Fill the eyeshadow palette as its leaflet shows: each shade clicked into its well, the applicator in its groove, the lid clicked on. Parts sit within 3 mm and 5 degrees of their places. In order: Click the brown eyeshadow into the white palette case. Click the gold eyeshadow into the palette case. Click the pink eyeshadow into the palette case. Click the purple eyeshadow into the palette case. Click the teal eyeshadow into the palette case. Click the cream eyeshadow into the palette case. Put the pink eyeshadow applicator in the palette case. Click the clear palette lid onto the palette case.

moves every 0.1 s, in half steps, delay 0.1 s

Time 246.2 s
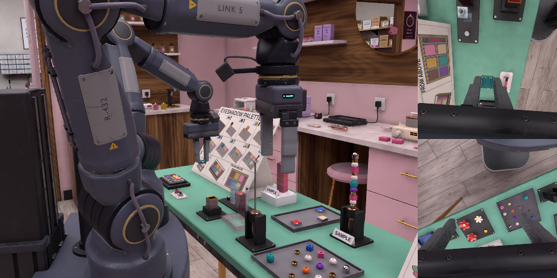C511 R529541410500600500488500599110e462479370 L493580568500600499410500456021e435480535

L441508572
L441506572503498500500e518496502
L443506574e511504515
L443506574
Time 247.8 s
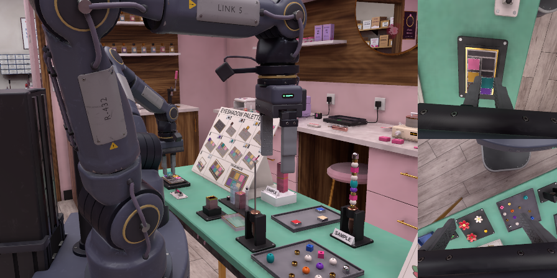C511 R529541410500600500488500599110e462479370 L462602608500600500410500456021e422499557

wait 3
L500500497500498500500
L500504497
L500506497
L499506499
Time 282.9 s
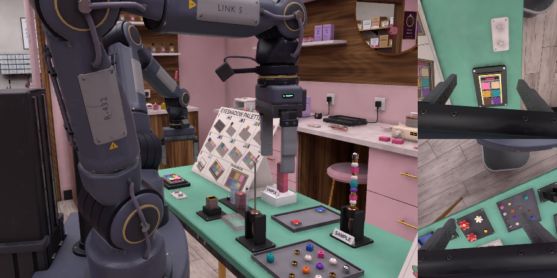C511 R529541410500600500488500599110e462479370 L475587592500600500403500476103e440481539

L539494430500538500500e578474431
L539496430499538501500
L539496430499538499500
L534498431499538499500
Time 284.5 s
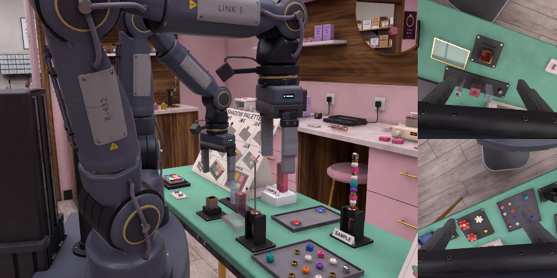C511 R529542410500600500488500599110e462479370 L508583531500600500439500580103e457472501

L537500434499530499500
L537508434499524499500
L531530448
L523552460499504499500
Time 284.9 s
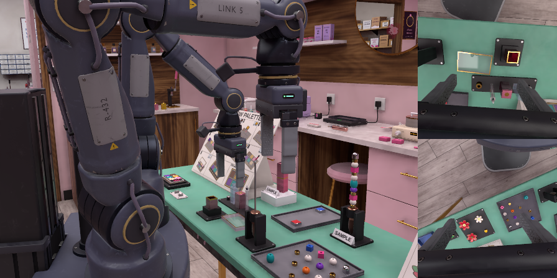C511 R529541410500600500488500599110e462479370 L516583517500600501459499591103e460472498

L511564479
L502566493
L497558500
L499546501
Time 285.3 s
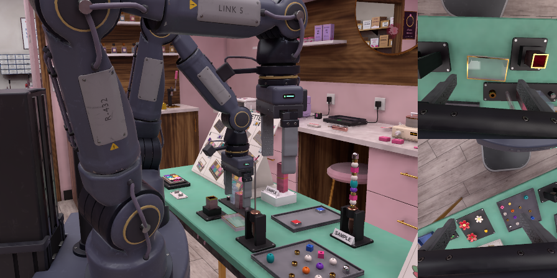C511 R529542410500600500488500599110e462479370 L519596511500600500461500592103e474475494

L500534500500500500500
L500524500
L499512501
hold
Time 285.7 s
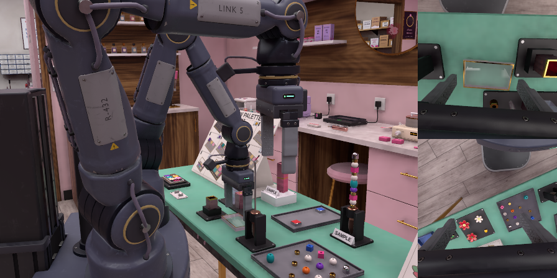C511 R529542410500600500488500599110e462479370 L520605511500600501461499592103e483478494

hold
hold
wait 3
L497500503
hold
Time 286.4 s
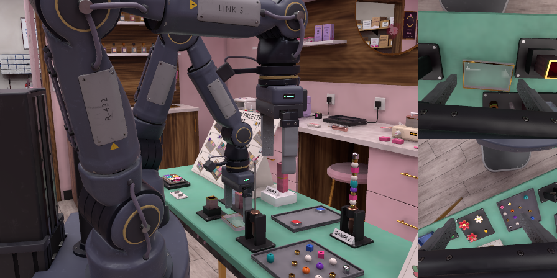C511 R529542410500600500488500599110e462479370 L519605511500600500461500592103e484479495

hold
hold
L499502499
L497508497
L496510498
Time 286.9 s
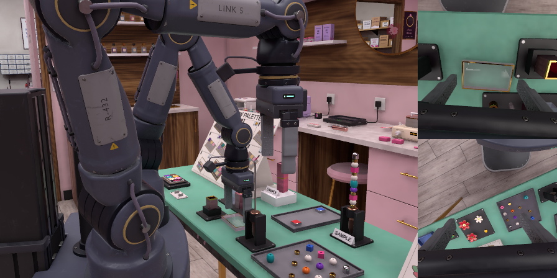C511 R529542410500600500488500599110e462479370 L519606511500600500461500592103e484479495

L496512498497500500500
L496512498
L497512500
L499510499
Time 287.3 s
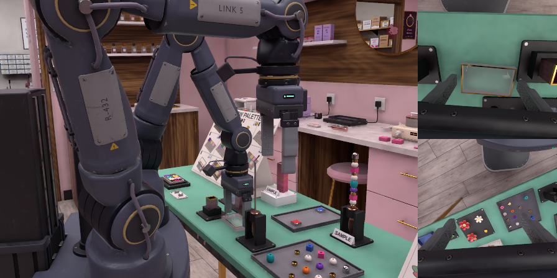C511 R529542410500600500488500599110e462479370 L519609510500600499461501592103e487480496

L499508499
hold
hold
hold
L499498501501500499484
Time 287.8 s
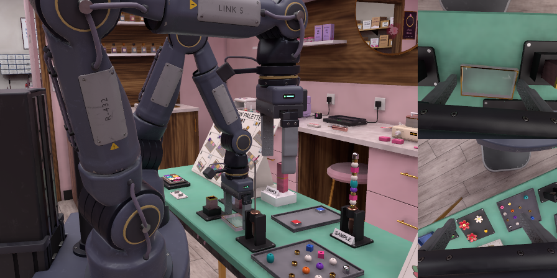C511 R529542410500600500488500599110e462479370 L519610510500600499461501592103e489481496

hold
hold
hold
hold
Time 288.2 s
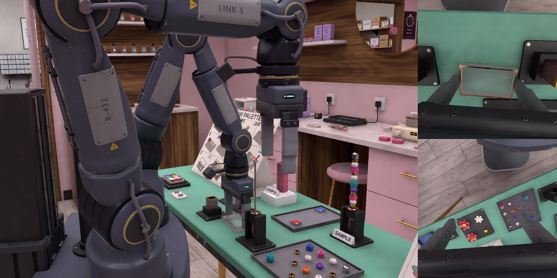C511 R529542410500600500488500599110e462479370 L519610510500600500461500592094e488481496

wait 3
L497488500
L497472500
L497456500
L497444500
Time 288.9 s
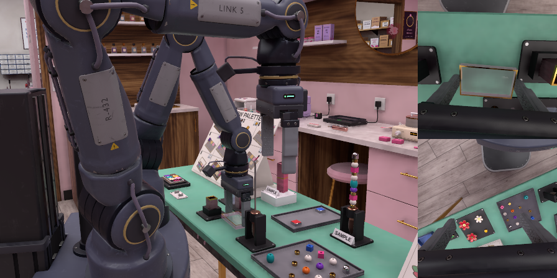C511 R529542410500600500488500599110e462479370 L519607510500600500461500592093e485479495

L499432501e432478491
L497422503
L489426518
L480434537
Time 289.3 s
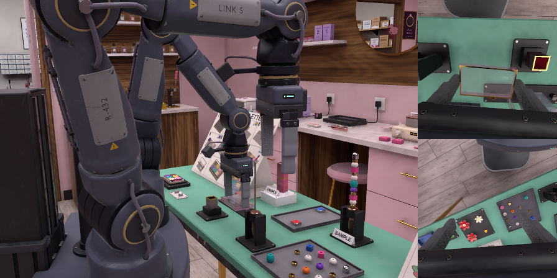C511 R529542410500600500488500599110e462479370 L519593510501600500461501592093e470474495

L469458555
L460480569501498501500
L455496576e471498537
L455502576501498501500
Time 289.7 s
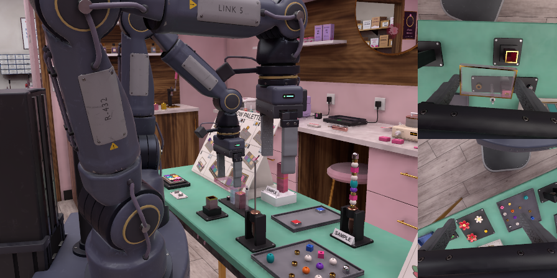C511 R529542410500600500488500599110e462479370 L513583521501600500461501592093e457472504

L455504579
L457502580500498500500
L455502579
L453504579503498500500
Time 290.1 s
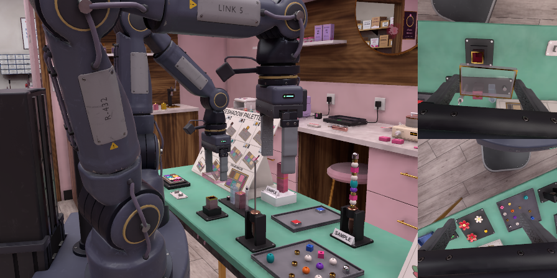C511 R529542410500600500488500599110e462479370 L504584538500600499460501591093e453472512

L454504577503498500500
L454502574
L454502574
L454500574501498501500
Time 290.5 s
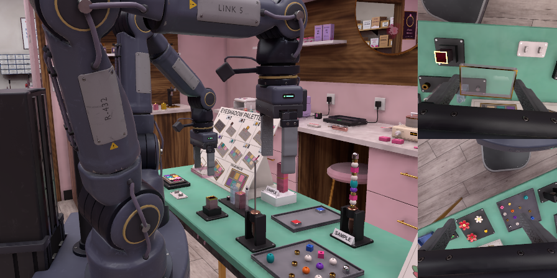C511 R529542410500600500488500599110e462479370 L495585555501600499459501591093e453473516

L457500574
L455502576e498510537
L456502573501498499500
L456502573
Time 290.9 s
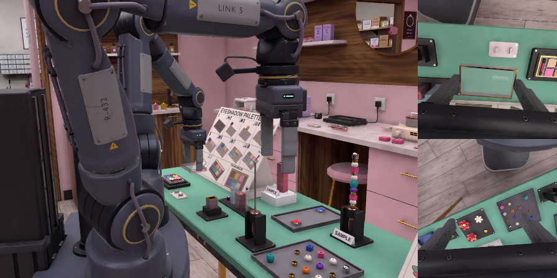C511 R529542410500600500488500599110e462479370 L485586571500600499458501591093e452474524

L457500574501498501500
L457500574501498501500
L457502574
L457504574
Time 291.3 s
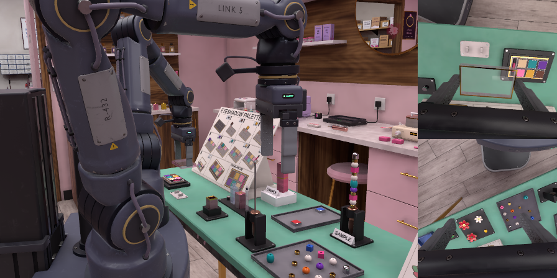C511 R529541410500600500488500599110e462479370 L476586587500600499456501590093e447478534

L460506572500498500500e451534556
L463514569
L469532555501498501500e452544554
L480548534
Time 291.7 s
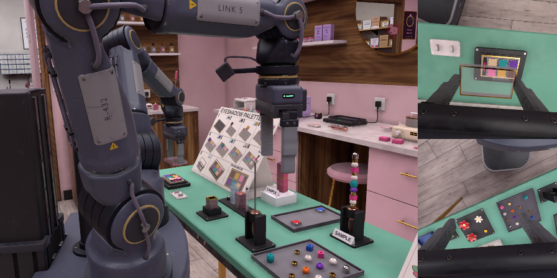C511 R529541410500600500488500599110e462479370 L468588603500600499456501590093e437486547

L489552515
L497544503
L500536497e482522522
L500526497
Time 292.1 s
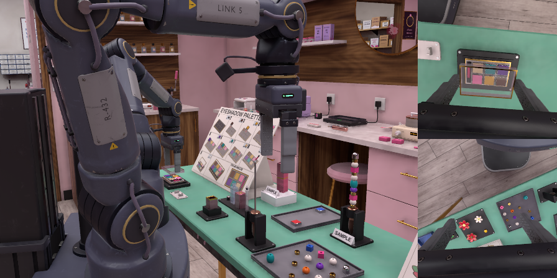C511 R529541411500600500488500599110e462479370 L465598608500600500455500589093e431493555

L499514499
hold
hold
hold
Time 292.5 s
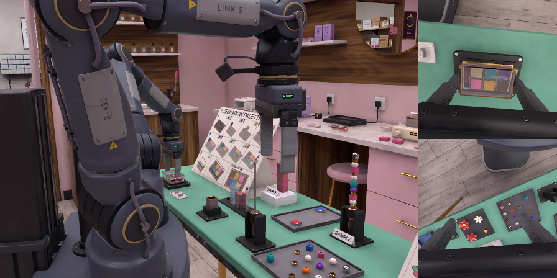C511 R529541410500600500488500599110e462479370 L465602608500600500455500589093e429496558

hold
L500498497
hold
L500496497
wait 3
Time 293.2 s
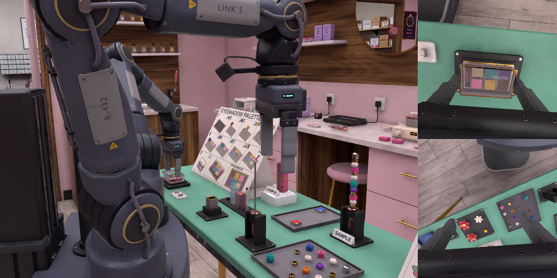C511 R529541410500600500488500599110e462479370 L465602608500600500455500589093e429496557

L499500499
L497502500501498499500
L497504500
L497504500
L499506499
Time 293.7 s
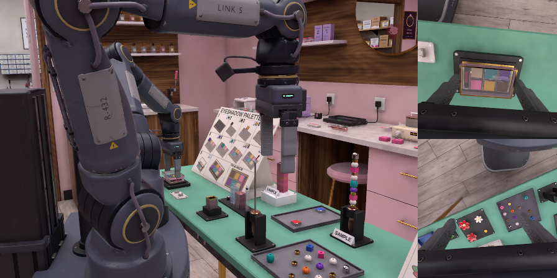C511 R529541410500600500488500599110e462479370 L465603608500600500455500589093e429496558

L500506497
L500504497
L501502499
L500502500
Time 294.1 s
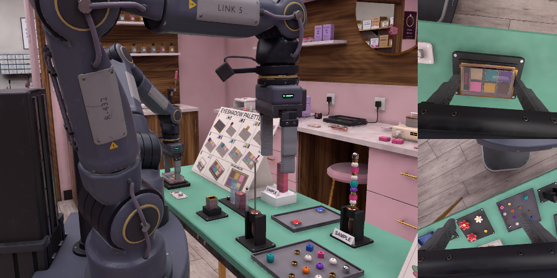C511 R529541410500600500488500599110e462479370 L465604608500600500455500589093e429497558

L499502499
hold
L497500497
L497502500
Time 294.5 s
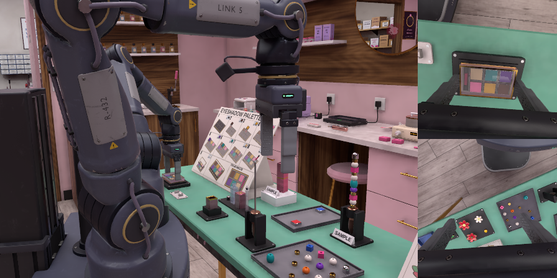C511 R529541410500600500488500599110e462479370 L465605608500600500455500589093e429497559

L499502499
L499502499
L499502499500500500500
hold
L499504499
hold
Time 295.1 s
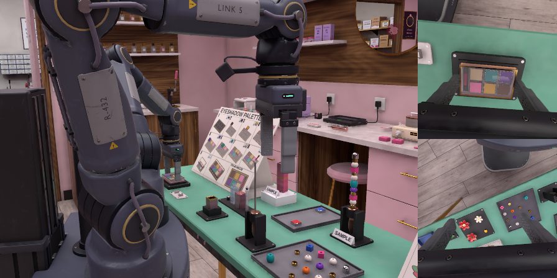C511 R529541410500600500488500599110e462479370 L465605608500600500455500589093e428497559

L500506497
L500508497
L499498499
hold
L499500499
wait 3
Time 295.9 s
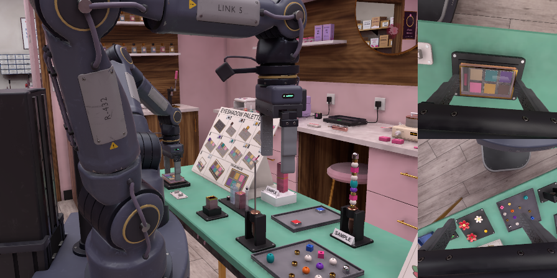C511 R529541410500600500488500599110e462479370 L465605608500600500455500589093e428497559

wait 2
L499502499
hold
L499504499
hold
L499506499
L500508500
hold
L501510499
hold
L499512499
L499512499
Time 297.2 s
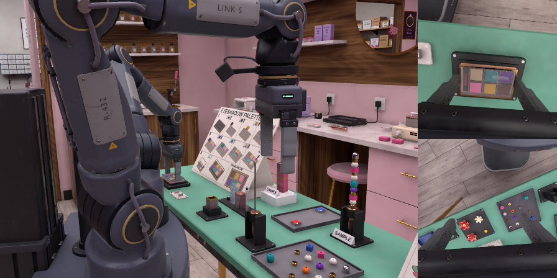C511 R529541410500600500488500599110e462479370 L465606608500600500455500589093e428498559

hold
L500514500
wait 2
L499510499
L499506499
L499504499
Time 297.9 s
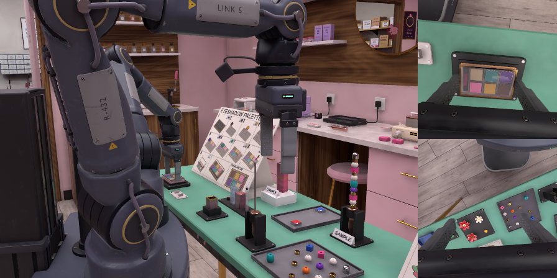C511 R529542410500600500488500599110e462479370 L465606608500600500455500589093e428498559

L499502499
L499500499
L499498499
hold
hold
hold
L499498499500500500517
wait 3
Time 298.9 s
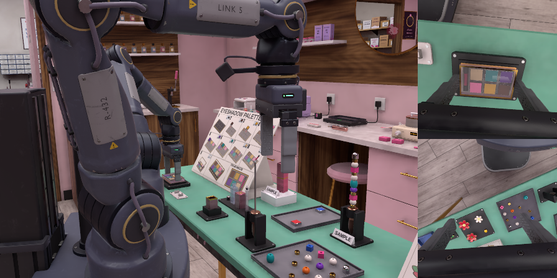C511 R529541410500600500488500599110e462479370 L465606608500600500455500589093e428498559

hold
hold
hold
hold
L499486499
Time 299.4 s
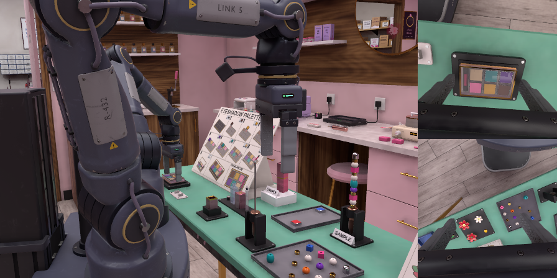C511 R529541410500600500488500599110e462479370 L465605608500600500455500589110e428497559

L499470499
L500452497
L499436496
L502422493
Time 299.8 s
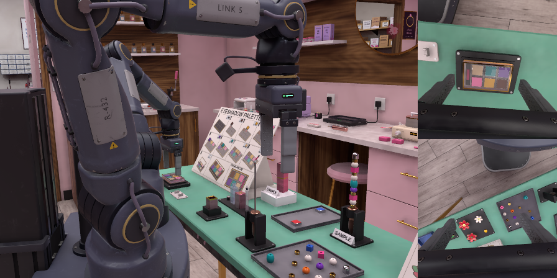C511 R529541411500600500488500599110e462479370 L465598608500600500455500589110e429494556

L505414485e531452445
L513418467
L521424451
L526438433
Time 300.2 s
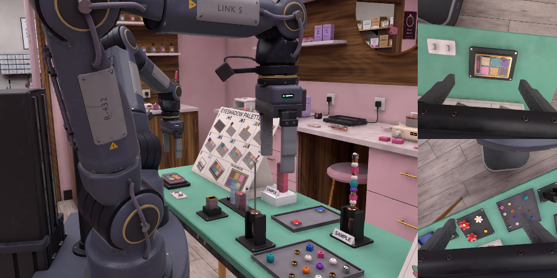C511 R529541411500600500488500599110e462479370 L467581603500600500455500589110e435484544

L529454422e638450393
L529464416
L529468416
L528472418
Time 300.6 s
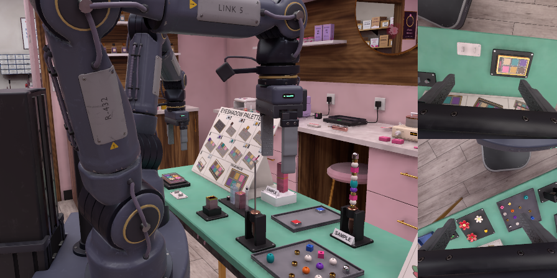C511 R529541410500600500488500599110e462479370 L473571587500600501455500589110e461474522

L526474425
L520478439
L515480451
L512484462
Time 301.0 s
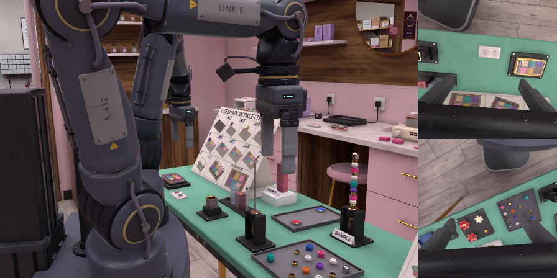C511 R529542410500600500488500599110e462479370 L478566572500600501455499589110e474475502

L508490473
L503494486
hold
L497500500
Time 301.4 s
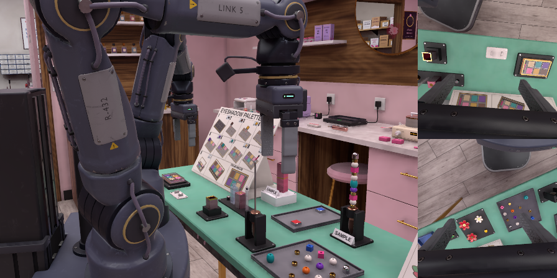C511 R529542410500600500488500599110e462479370 L480564568500600500455500589110e476476495

hold
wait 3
L499500501
hold
L497500500
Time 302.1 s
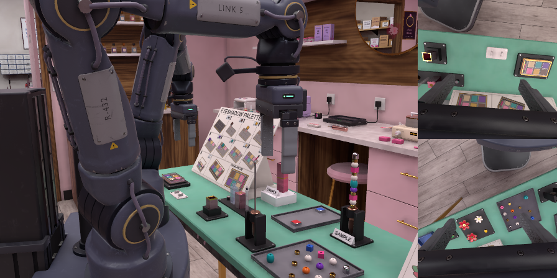C511 R529541410500600500488500599110e462479370 L480564568500600500455500589110e476476496

hold
hold
hold
hold
